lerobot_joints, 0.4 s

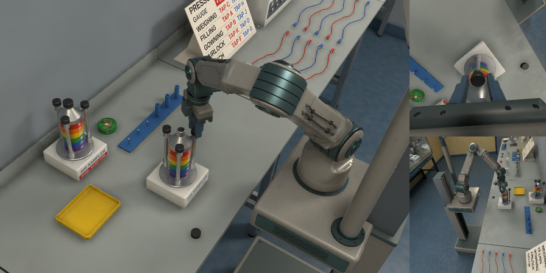R joints -73 44 -77 125 54 57 88, 441 93 239, 0 0 -100, -83 55 0, 34. Torso joints 614. Base. Camera -51 996 1249, 32 -63 -71, -85 -52 8
{"j1.pos": -73.1, "j2.pos": 44.0, "j3.pos": -77.4, "j4.pos": 125.2, "j5.pos": 53.7, "j6.pos": 57.3, "j7.pos": 87.6, "grip.pos": 31, "t1.pos": 614.1, "forward.pos": 0.0, "left.pos": 0.0, "turn_left.pos": 0.0}

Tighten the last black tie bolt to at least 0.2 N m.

{"j1.pos": -69.1, "j2.pos": 35.5, "j3.pos": -69.1, "j4.pos": 125.3, "j5.pos": 45.1, "j6.pos": 50.2, "j7.pos": 49.9, "grip.pos": 31, "t1.pos": 613.9, "forward.pos": 0.0, "left.pos": 0.0, "turn_left.pos": 0.0}
